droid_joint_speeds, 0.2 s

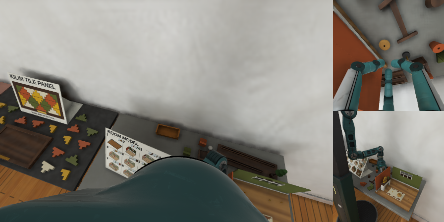R joints 33 -8 107 -38 -107 -65, 260 -206 110, 14 -15 -98, 89 46 6, 17, tips 0 -19 151, 14 8 150, -13 8 150. Torso joints 839. Base. Camera 97 18 922, 54 13 -83, 24 -97 0

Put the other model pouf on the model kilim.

[0.09, 0.07, -0.20, -0.03, 0.09, -0.37, 0.65, 0.000, -0.045, -0.001, 0.037, 0.022, -0.003, -0.040, 0.019, -0.003, 0.000, 0.000, 0.000, 0.00]
